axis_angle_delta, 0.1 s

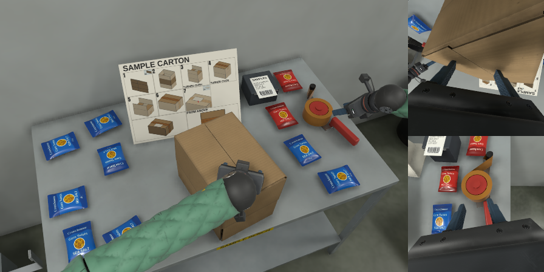R 840 -422 134, 59 13 -79, 21 -98 -1, 49. L 685 68 249, 57 -43 -70, 60 80 1, 88. Base. Camera 240 385 1110, 55 -25 -80, -39 -92 2

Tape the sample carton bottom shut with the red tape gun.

right position: -0.7 -2.1 -2.4; rotation: -0.14 0.04 -0.99 3.0; gripper: 5.4
left position: 0.0 0.0 -0.5; rotation: 0.90 0.44 0.04 0.6; gripper: 8.8
base: 0.0 0.0 0.0
